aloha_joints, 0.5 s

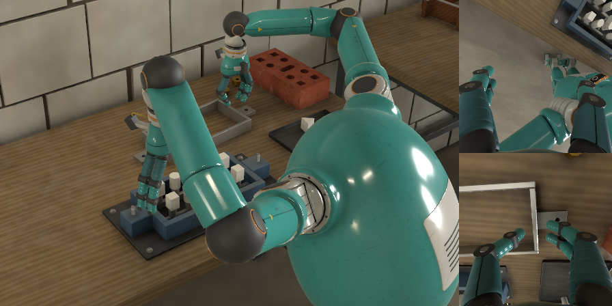R joints 97 85 -66 100 -82 90 -32, 509 -344 918, 0 0 -100, -33 -94 0, 34, tips 0 -26 145, 12 25 147, -12 25 146. L joints 81 129 -14 113 -38 114 -54, 258 366 1182, 1 -6 -100, -1 -100 6, 126, tips 0 75 145, 12 -74 147, -12 -74 147. Torso joints 404. Base. Camera -391 1312 2059, 39 -72 -58, -87 -49 2
[1.412, 2.244, -0.242, 1.980, -0.663, 1.985, -0.936, 1.00, 0.000, 0.075, 0.145, 0.012, -0.074, 0.147, -0.012, -0.074, 0.147, 1.689, 1.485, -1.159, 1.738, -1.433, 1.567, -0.566, 0.27, 0.000, -0.026, 0.145, 0.012, 0.025, 0.147, -0.012, 0.025, 0.146, 0.404, 0.000, 0.000, 0.000]

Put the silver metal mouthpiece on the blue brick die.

[1.485, 2.022, -0.358, 1.857, -0.734, 1.937, -0.929, 1.00, 0.000, 0.075, 0.145, 0.012, -0.074, 0.147, -0.012, -0.074, 0.147, 1.685, 1.483, -1.162, 1.737, -1.434, 1.564, -0.568, 0.27, 0.000, -0.026, 0.145, 0.012, 0.025, 0.147, -0.012, 0.025, 0.146, 0.406, 0.000, 0.000, 0.000]
